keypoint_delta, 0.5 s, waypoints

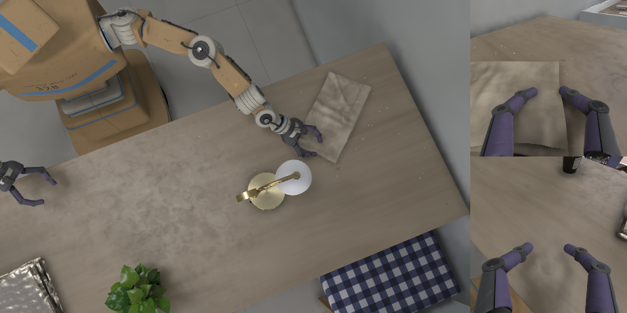R -592 1101 74, 62 70 -36, -51 0 -86, 50, tips 0 -33 146, 0 33 146. L 277 1174 232, 79 51 -35, -41 0 -91, 34, tips 0 25 146, 0 -25 147. Camera 1937, 0 99 17, 100 0 0

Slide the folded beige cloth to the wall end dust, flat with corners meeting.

R500500500502500504498500496t500500500i500500500 L500502501501500504498500496t500500500i500501500
